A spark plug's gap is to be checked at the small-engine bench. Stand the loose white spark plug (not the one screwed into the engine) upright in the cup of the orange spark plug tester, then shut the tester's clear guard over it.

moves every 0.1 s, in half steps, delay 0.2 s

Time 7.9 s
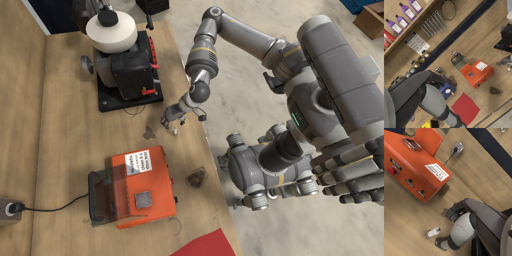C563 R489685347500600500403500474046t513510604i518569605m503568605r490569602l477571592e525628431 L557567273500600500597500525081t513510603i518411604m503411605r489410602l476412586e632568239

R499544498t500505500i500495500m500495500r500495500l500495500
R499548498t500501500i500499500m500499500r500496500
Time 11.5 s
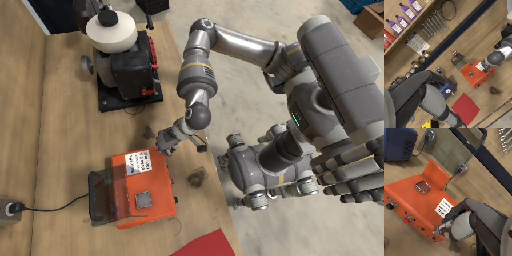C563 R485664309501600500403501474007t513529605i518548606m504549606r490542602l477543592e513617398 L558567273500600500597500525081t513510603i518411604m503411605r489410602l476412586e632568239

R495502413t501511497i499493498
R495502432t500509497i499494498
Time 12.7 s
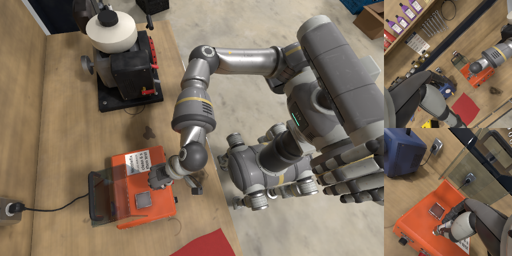C563 R481665283499600500403499474007t513529605i518548605m504549606r490542602l477543592e513618369 L558567273500600500597500525081t513510603i518411604m503411605r489410602l476412586e632568239

R448506466
R453506470500500504500t501511497i499494498m500494497
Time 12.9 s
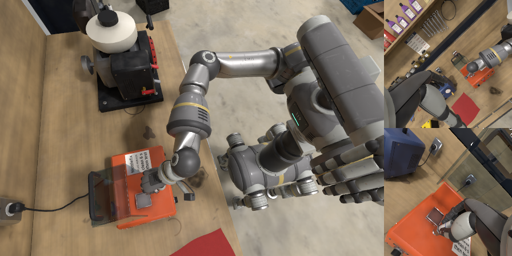C563 R475666279498600501403499474007t513529605i518548605m504549606r490542602l477543592e513619365 L557567273500600500597500525081t513510603i518411604m503411605r489410602l476412586e632568239

R466510479t501512496i499493498
R480514487t501511497i499494498
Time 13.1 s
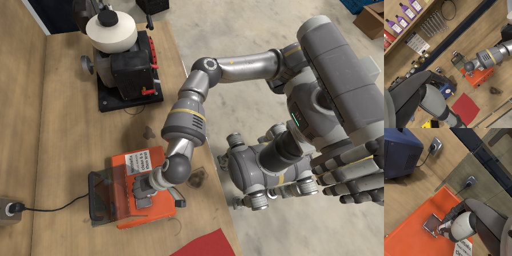C563 R470667276497600501403498474007t513529605i518548605m504549606r490542602l477543592e515621360 L557567273500600500597500525081t513510603i518411604m503411605r489410602l476412586e632568239

R490518495t501510497m500495498
R496520498t500509498i500495498
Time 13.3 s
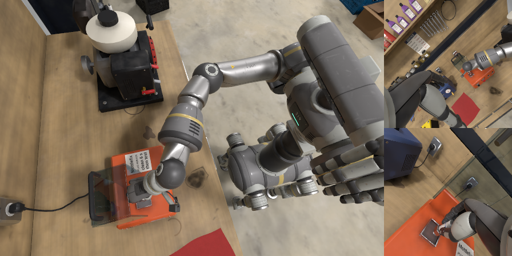C563 R466668274496600501403497474007t513529605i518548606m503548606r490542602l477543592e516622356 L557567273500600500597500525081t513510603i518411604m503411605r489410602l476412586e632568239

R497522499
R497520499t500509497m501496498
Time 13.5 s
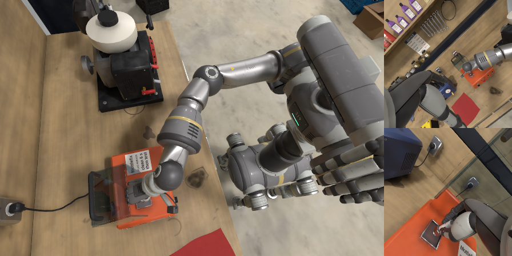C563 R466670273496600501404497474007t513529605i517548606m503548606r490542602l477543592e516624355 L557567273500600500597500525081t513510603i518411604m503411605r489410602l476412586e632568239

R500512500
hold
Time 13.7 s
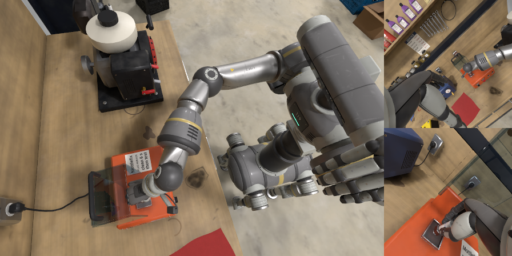C563 R465673273496600501404497474007t513528605i518548605m503548606r490542602l477543592e516625354 L557567273500600500597500525081t513510603i518411604m503411605r489410602l476412586e632568239

hold
hold
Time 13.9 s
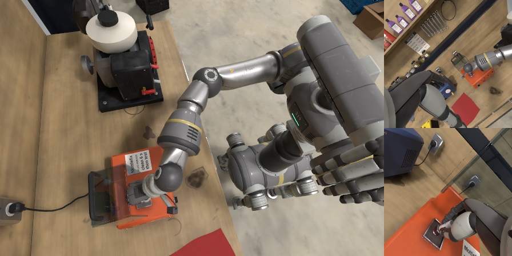C563 R465673273496600501403496474007t513528605i518548605m503548606r490542602l477543592e516626354 L557567273500600500597500525081t513510603i518411604m503411605r489410602l476412586e632568239

Rt500507498i499496499m500497499
Rt500502500i500499500m500499500
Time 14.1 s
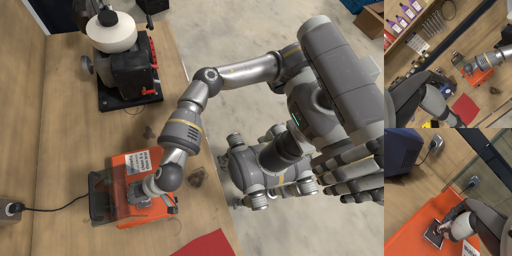C563 R465673273496600501403496474007t513528605i518548605m504548606r490542602l477543592e516626354 L557567273500600500597500525081t513510603i518411604m503411605r489410602l476412586e632568239

Rt500499500i500501500m500501500
Rr500501500l500501500
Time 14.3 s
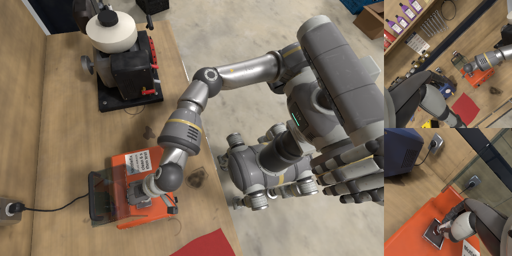C563 R465673273496600501403496474007t513528605i518548606m503548606r490542602l477543592e516626354 L557567273500600500597500525081t513510603i518411604m503411605r489410602l476412586e632568239

Rt500499500i500501500m500501500r500502500l500502500
Ri500501500m500501500
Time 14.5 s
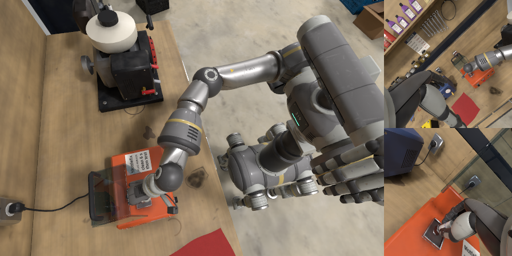C563 R465673273496600501403496474010t513527605i518549606m503549606r490542602l477543592e516626354 L557567273500600500597500525081t513510603i518411604m503411605r489410602l476412586e632568239

Rt500497500i500503500m500503500r500504500l500504500
Rt500494499i500508499m500508499r500507500l500506500
